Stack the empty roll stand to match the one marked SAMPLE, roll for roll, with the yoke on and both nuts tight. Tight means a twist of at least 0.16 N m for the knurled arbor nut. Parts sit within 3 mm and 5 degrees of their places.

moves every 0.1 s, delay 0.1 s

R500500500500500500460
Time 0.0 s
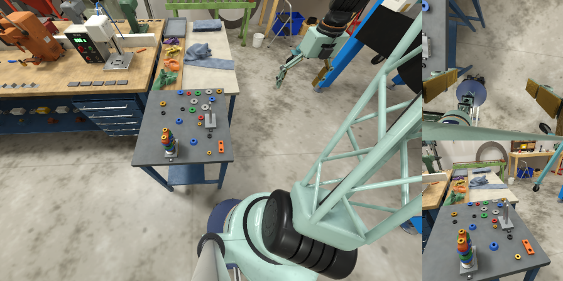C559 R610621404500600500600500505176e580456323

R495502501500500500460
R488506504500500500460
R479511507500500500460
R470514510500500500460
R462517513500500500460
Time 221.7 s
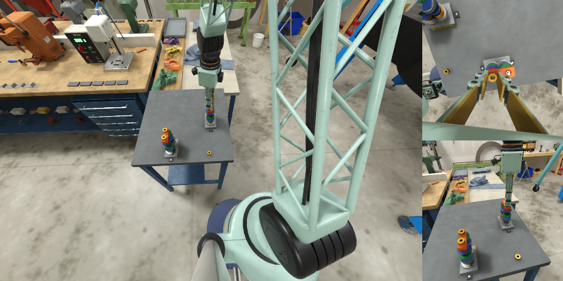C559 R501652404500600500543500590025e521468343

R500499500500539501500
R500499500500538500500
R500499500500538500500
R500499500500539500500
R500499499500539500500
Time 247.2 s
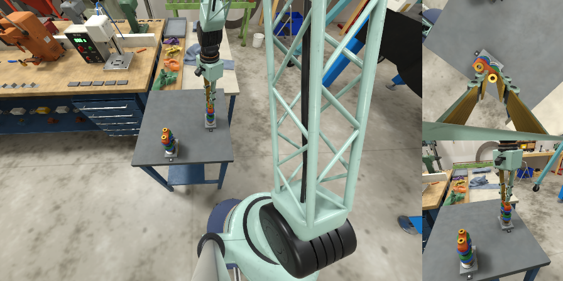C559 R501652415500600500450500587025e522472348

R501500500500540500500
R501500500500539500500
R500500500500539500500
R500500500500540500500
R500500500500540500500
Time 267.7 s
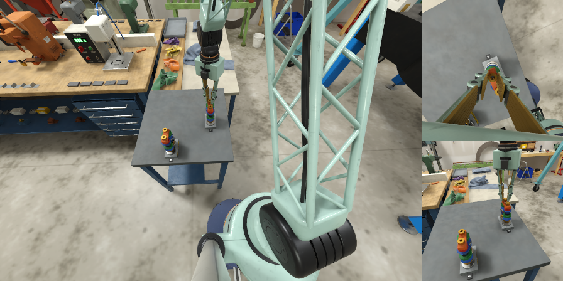C559 R500652415500600500584500445025e522472348

R500499500500540500500
R500499500500540500500
R500499500500539500500
R500499500500539500500
R500499500500540500500
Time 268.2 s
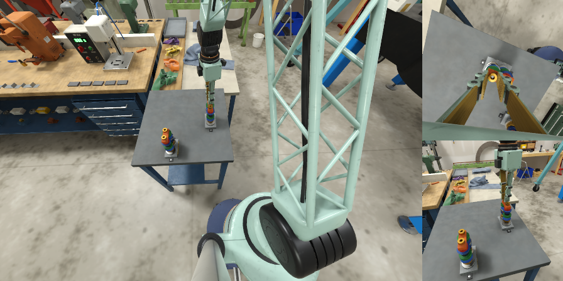C559 R501652415500600500522500402025e522472348

R500499500500540500500
R500499500500539500500
R500499500500539500500
R500499500500540500500
R500499500500540500500
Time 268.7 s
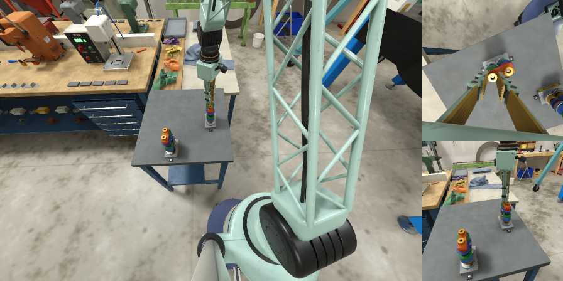C559 R501652415500600500447500415025e522472348

R500499500500539500500
R500499500500529500500
hold
R500499500500502500500
hold
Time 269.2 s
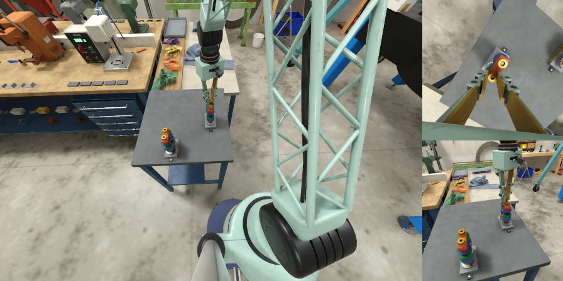C559 R501652415500600500413500450025e522472348

R500499500500500500514
R500499500500500500507
hold
hold
hold
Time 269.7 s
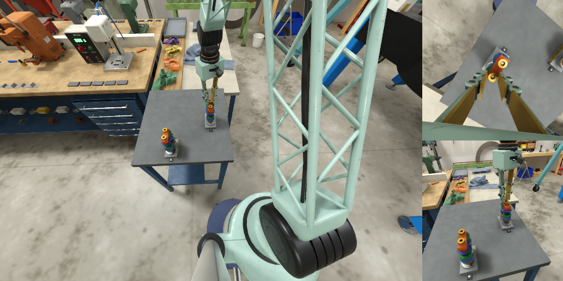C559 R501652415500600500413500450032e522472348

R500500500500489500500
R500500500500473500500
R500500500500463500500
R500500500500460500500
R500500500500460500500
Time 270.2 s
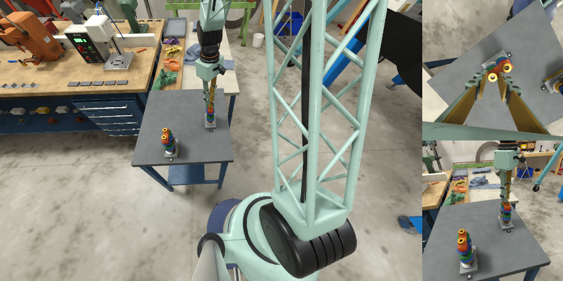C559 R501652415500600500442500419032e522472348

R500500500500461500500
R500500500500461500500
R500500500500461500500
R501500500500461500500
R501500500500461500500
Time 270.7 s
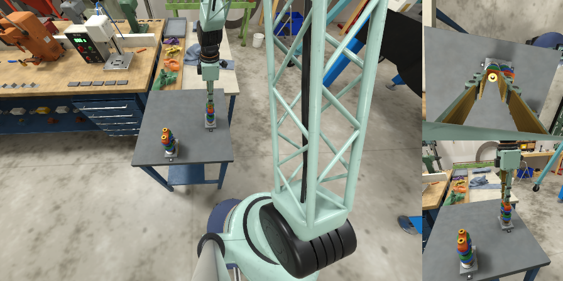C559 R500652415500600500515500401032e522472348

R500500500500460500500
R499500500500460500500
R500500500500461500500
R500500500500461500500
R500500500500461500500
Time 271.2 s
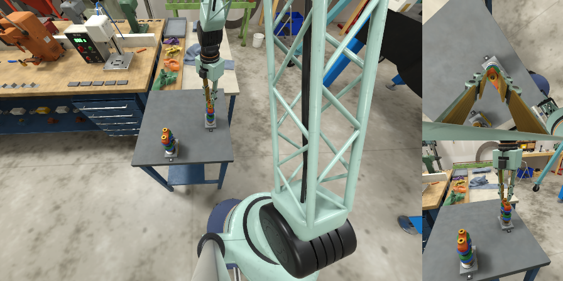C559 R501652415500600500580500440032e522472348

R500500500500461500500
R500500500500461500500
R500500500500461500500
R500500500500460500500
R500500500500460500500
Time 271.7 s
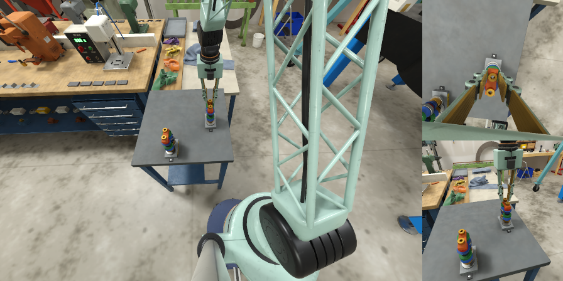C559 R500652415500600500598500521032e522472348

R500500500500461500500
R500500500500461500500
R500500500500461500500
R500500500500461500500
R500500500500460500500
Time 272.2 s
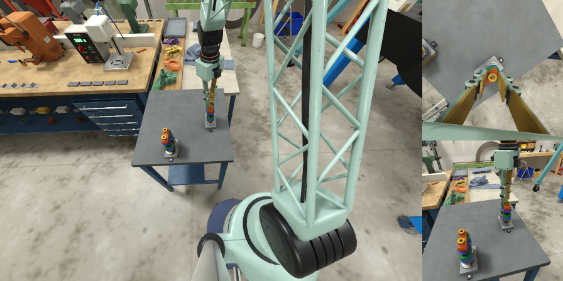C559 R500651415500600500556500583032e522472348

R500500500500460500500
R500500500500461500500
R500500500500461500500
R500500500500461500500
R500500500500461500500
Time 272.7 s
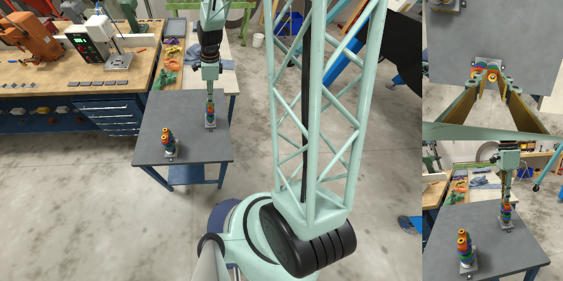C559 R501651415500600500482500598032e522472348

R500500500500461500500
R500500500500461500500
R500500500500461500500
R500500500500461500500
R500500500500460500500
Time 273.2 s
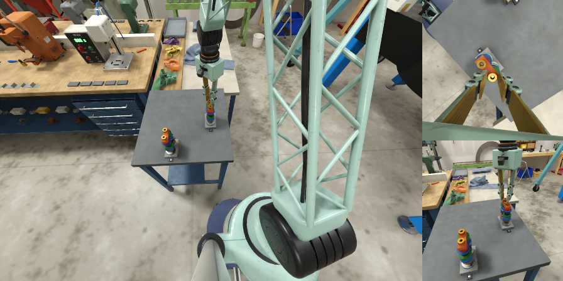C559 R501651415500600500419500558032e522472348

R500500500500460501500
R501500500500461501500
R501500500500462500500
R500500500500475500500
R500500500500491500500
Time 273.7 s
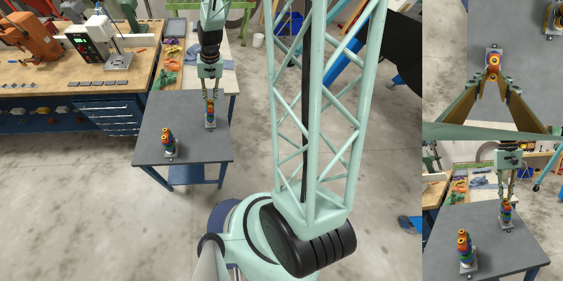C559 R501651415500600500400500493032e522472348

hold
R500500500500500500468
hold
hold
hold
R500500500
